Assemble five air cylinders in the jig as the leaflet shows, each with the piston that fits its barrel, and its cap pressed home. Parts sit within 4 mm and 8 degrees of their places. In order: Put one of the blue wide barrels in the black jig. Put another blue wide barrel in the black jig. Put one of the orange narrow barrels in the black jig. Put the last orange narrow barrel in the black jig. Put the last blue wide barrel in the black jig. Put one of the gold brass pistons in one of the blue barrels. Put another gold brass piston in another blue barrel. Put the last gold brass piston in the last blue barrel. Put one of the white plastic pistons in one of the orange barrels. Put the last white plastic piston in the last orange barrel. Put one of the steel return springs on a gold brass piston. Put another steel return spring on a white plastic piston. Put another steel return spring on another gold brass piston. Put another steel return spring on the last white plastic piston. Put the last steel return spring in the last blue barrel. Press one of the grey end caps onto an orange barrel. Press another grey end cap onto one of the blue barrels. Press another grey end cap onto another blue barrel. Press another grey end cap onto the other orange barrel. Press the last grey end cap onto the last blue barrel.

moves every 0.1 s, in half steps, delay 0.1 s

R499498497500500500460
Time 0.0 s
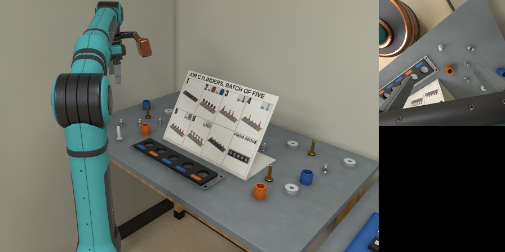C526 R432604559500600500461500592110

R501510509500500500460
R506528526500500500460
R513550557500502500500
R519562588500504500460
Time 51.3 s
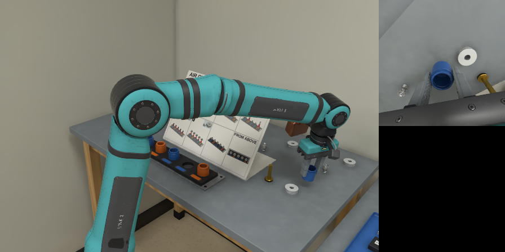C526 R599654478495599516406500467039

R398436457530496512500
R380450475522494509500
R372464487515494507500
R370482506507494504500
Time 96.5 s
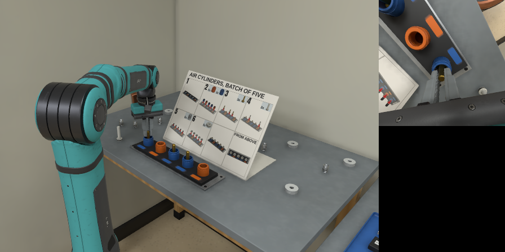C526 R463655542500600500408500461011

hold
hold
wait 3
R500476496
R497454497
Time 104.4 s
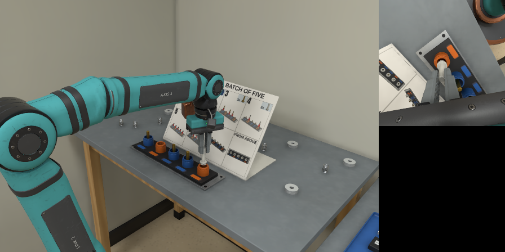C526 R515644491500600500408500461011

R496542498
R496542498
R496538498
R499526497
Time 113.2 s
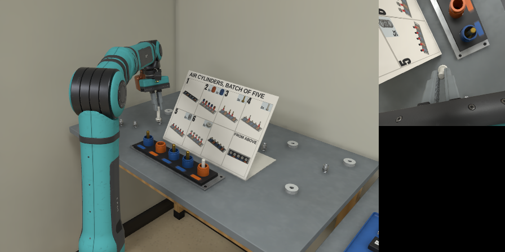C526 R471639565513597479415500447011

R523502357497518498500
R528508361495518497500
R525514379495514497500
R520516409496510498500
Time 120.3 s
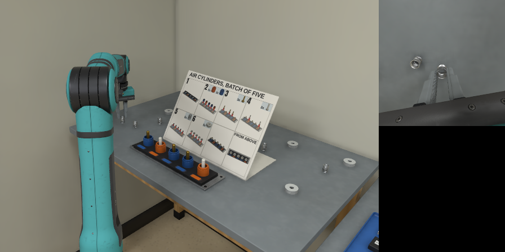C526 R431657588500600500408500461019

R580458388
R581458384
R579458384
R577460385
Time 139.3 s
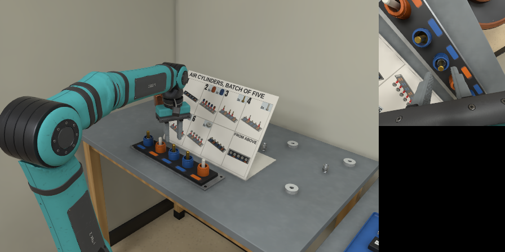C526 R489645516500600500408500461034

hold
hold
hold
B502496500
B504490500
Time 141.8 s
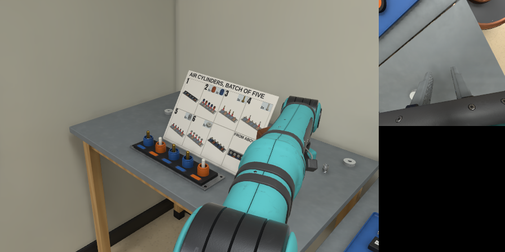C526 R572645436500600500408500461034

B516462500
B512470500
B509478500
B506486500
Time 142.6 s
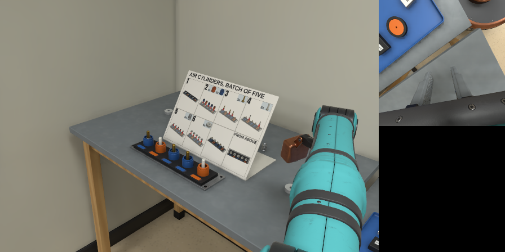C526 R584645423500600500408500461034

hold
R505490513
R513484531
R529488564
R544500592
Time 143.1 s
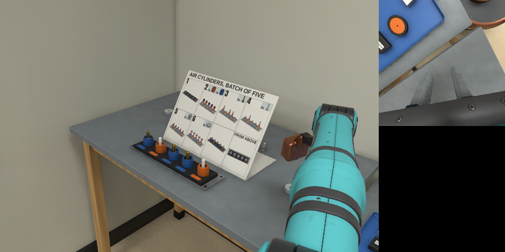C526 R585643425500600500408500461034

R555512612
R558518620
R555520621
R555522623
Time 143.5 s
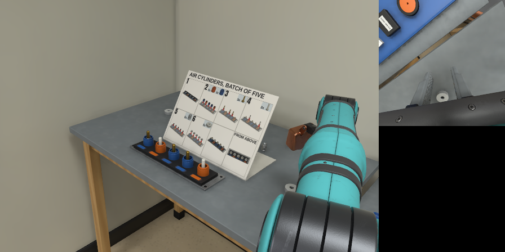C526 R594645442500600499408499461034

R556524624
R557524624
R558524620
R557522617
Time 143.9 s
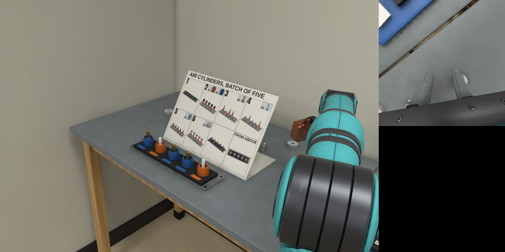C526 R603649463500600499408499461034

R557522617
R557522617
R555524617
R553526611
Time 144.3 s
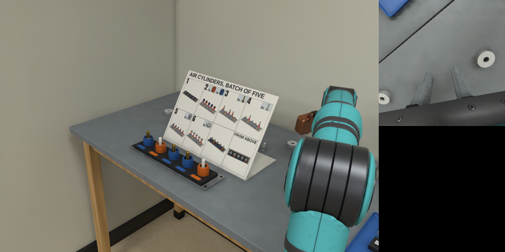C526 R613653484500600499408499461034

R546526593
R538526570
R523516538
R511506515
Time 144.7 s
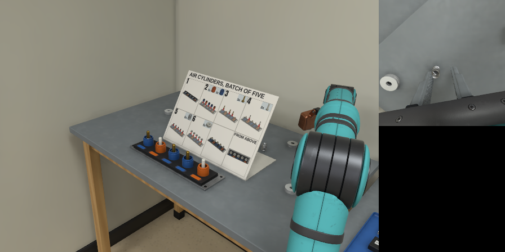C526 R621658501500600499408499461034

hold
hold
hold
R500502500
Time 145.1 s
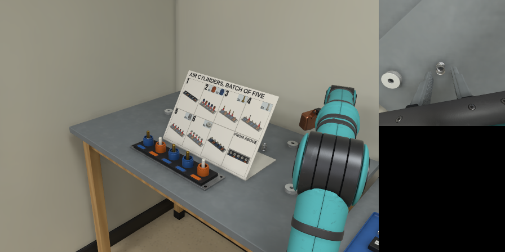C526 R623659503500600500408500461034

R501510503
R501522503
R502530501
R501524498
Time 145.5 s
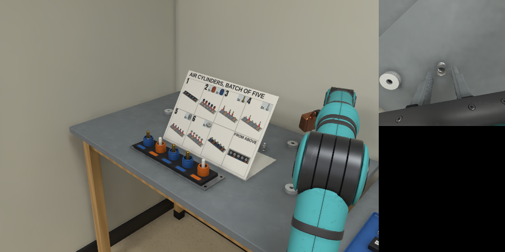C526 R623662504500600500408500461034

hold
R499500497
hold
R499496497500500500476
hold
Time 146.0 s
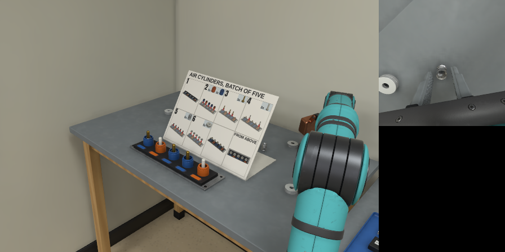C526 R623665504500600500408500461034

hold
hold
hold
R499496497500500500492
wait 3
R494478493502500501500
R487460486506500502500
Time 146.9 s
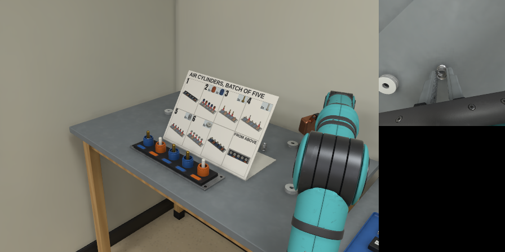C526 R623664504500600500408500461018

R464440461517500505500
R444434433527500509500
R425436410533500514500
R416442400535500514500
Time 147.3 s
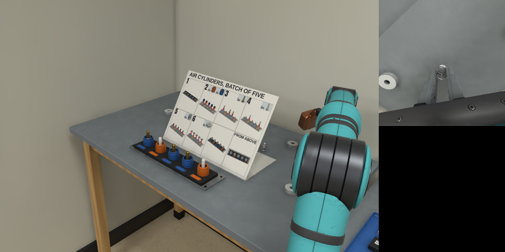C526 R619657499497600507408500461018

R409450405534498516500
R401454409533498515500
R389456420529498514500
R380458429523498511500
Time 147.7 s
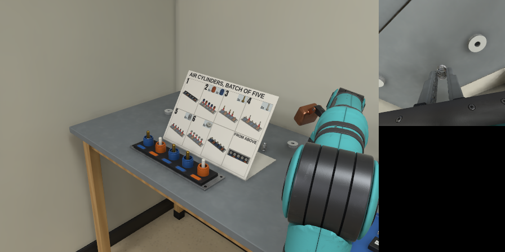C526 R604648483489596527408500461018

R370460448516498508500
R366462463
R362470485500498500500
R360478502493498497500
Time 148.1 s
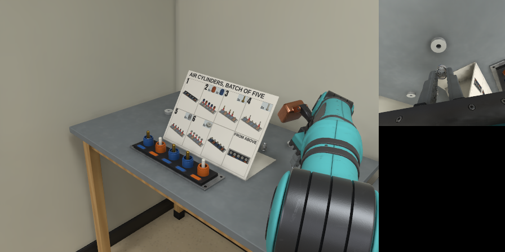C526 R583642473484591537408500460018

R359488521485498494500
R361494531480500492500
R363500540476502490500
R366502545474502490500
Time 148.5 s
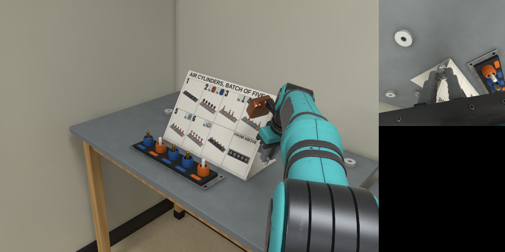C526 R560639476487594531409501459018

R365504547474502490500
R364504544472502489500
R365506545472502489500
R371506540473502491500
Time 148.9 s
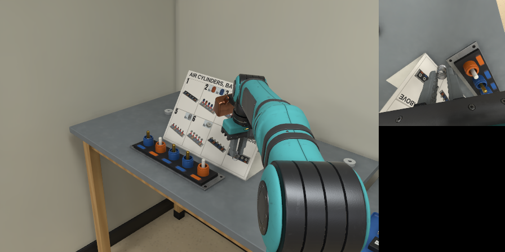C526 R537640484494598516408501461018

R392512536477502493500
R418514525483502495500
R452512512
R477504503496500498500
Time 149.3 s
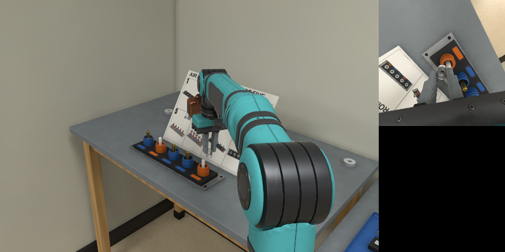C526 R518643490499600502408500462018

hold
hold
hold
R500502500
R499508502
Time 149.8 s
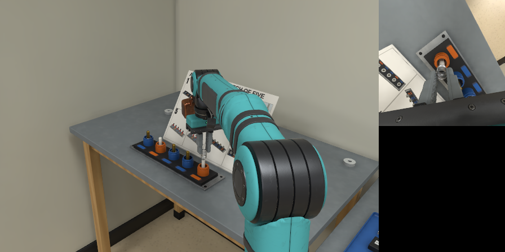C526 R515643491500600500408500462018

R499520502
R499532502
R498540499
R498542499
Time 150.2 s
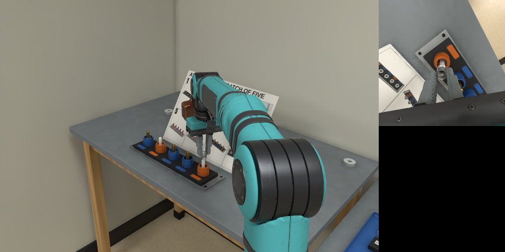C526 R515646492500600500408500462018

R499542497
R501540498
R501528498
hold
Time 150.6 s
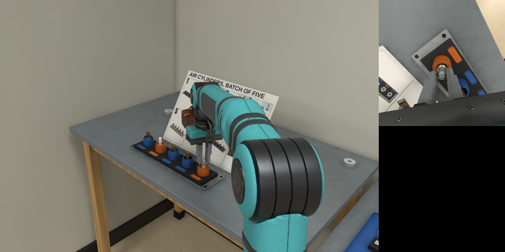C526 R515654492500600500408500462018

hold
hold
hold
hold
R499496497500500500516
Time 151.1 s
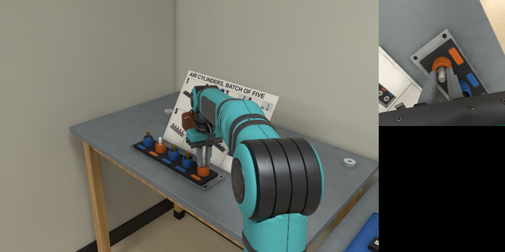C526 R515656492500600500408500462018

hold
hold
hold
hold
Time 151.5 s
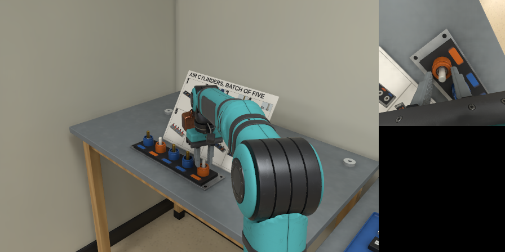C526 R515656492500600500408500462034

hold
R498470499
R500446500
R508432497502498501500
R524442490506496502500
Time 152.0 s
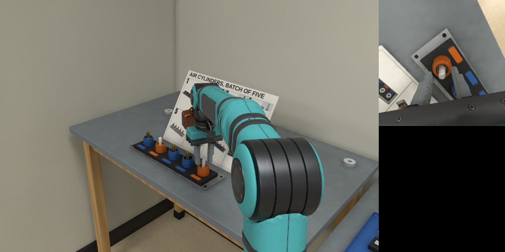C526 R515653492500600500408500462034

R556462480513490505500
R589478470520486509500
R615490463525482513500
R624494460526480514500
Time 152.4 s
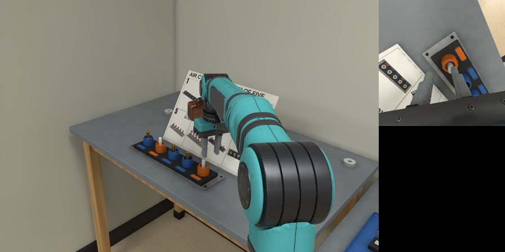C526 R523645490497600506410500457034

R628500462526478515500
R628502463527478514500
R627502461526478515500
R625502459526478515500
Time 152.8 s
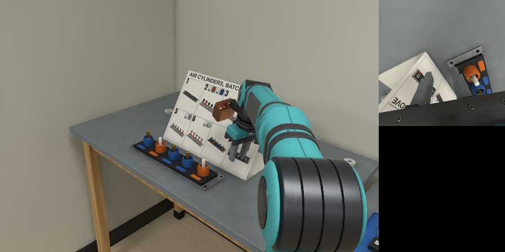C526 R544645484486597520416499446034

R626502459525478516500
R627506466522480517500
R627508478520480517500
R627514492515480514500
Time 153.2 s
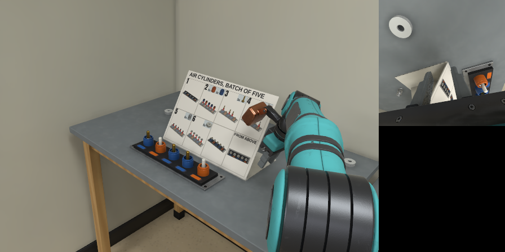C526 R566646477473591531423499436034

R623520517512480510500
R618524540508482506500
R607530567504482504500
R594532587501484501500
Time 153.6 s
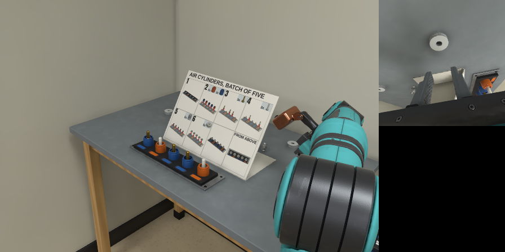C526 R587649479463586535431500427034

R572532603500482500500
R554530615500484497500
R528524623501482499500
R507516628502482499500
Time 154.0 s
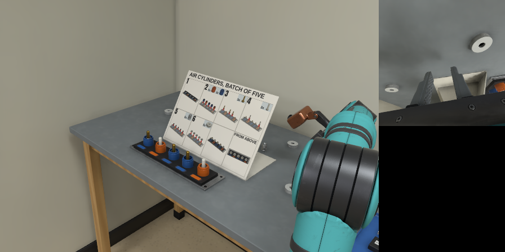C526 R601655495458586531439499420034

R481508629500480500500
R459502624500478500500
R438498619500476500500
R420496611501472497500
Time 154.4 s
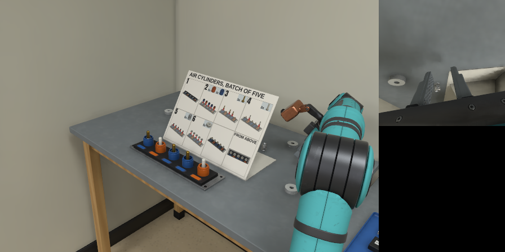C526 R600658517456586525449499414034

R405498601500466496500
R399502589499462494500
R411510569499464494500
R434514545500472496500
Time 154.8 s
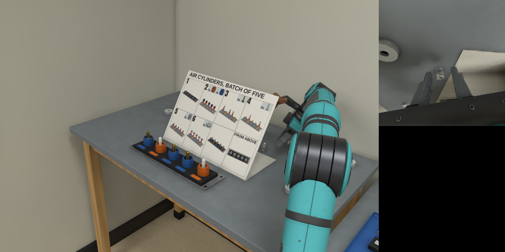C526 R585658535454587516466499406034

R461510522
R483502507500492500500
R494498500500498500500
hold
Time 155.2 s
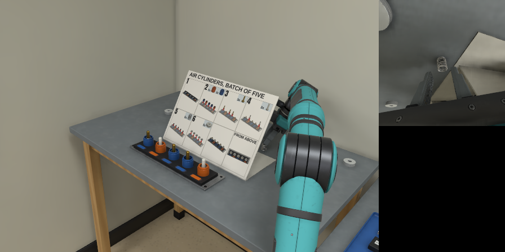C526 R577660542454588510478500402034

hold
hold
hold
R495502497
R493508498
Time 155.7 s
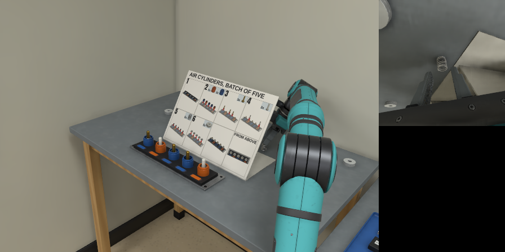C526 R577660542454588510478500402034

R493518496
R497522497
R499518496
hold
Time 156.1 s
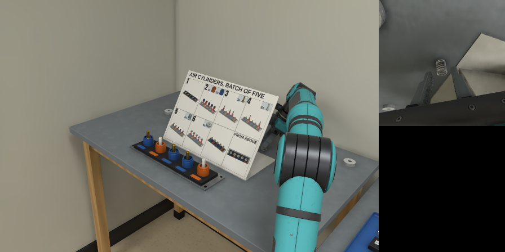C526 R576663542454588510478500402034

hold
hold
R499496498500500500476
hold
hold
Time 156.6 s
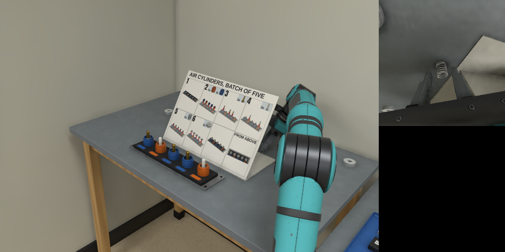C526 R576664542454588510478500402029

hold
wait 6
R503480495500502500500
R507466490500506500500
R523458479501518502500
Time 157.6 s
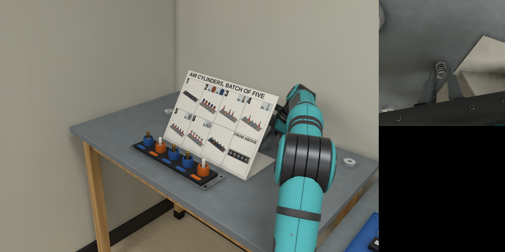C526 R576664542454588510478500402018

R538464466503530503500
R551470455503540503500
R555474446503546503500
R557478442502548504500
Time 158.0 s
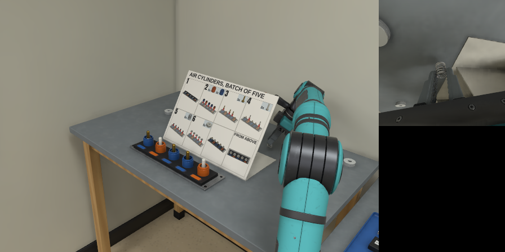C526 R582658537454587517464500407018

R558480438502548504500
R558482431501548502500
R555482423503548500500
R550482413502548499500
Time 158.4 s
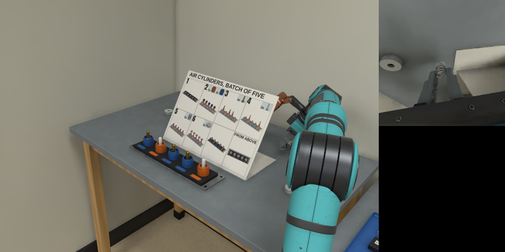C526 R591655528459586530440499420018

R544480407501548499500
R535478395500548500500
R523476384500548500500
R508470376500548500500
